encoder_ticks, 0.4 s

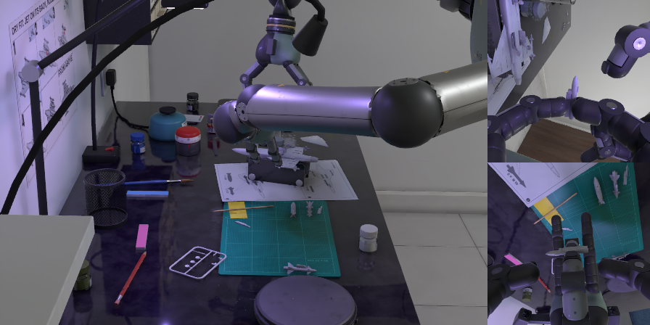R joints 110 30 -98 101 -69 17 6, 552 -41 964, 9 31 -94, -94 35 2, 47, tips 0 -33 129, 23 102 130, 0 31 130, -23 103 129. L joints 85 34 -98 81 -26 56 -122, 551 -34 940, -32 -90 -29, -7 -28 96, 2, tips 0 12 129, 23 -91 137, 0 -8 131, -23 -91 138. Torso joints 634. Base. Camera 609 1398 1476, 0 -91 -41, -100 -1 1
3296,2394,936,3196,1263,2243,2121,47,0,-33,129,23,102,130,0,31,130,-23,103,129,3010,2436,934,2971,1756,2690,657,2,0,12,129,23,-91,137,0,-8,131,-23,-91,138,634,0,0,2048

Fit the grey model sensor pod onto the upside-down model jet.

3265,2401,934,3199,1293,2219,2116,48,0,-34,129,23,103,129,0,32,130,-23,103,129,3010,2436,934,2971,1756,2689,657,1,0,10,129,23,-91,138,0,-4,129,-23,-91,138,634,0,0,2048
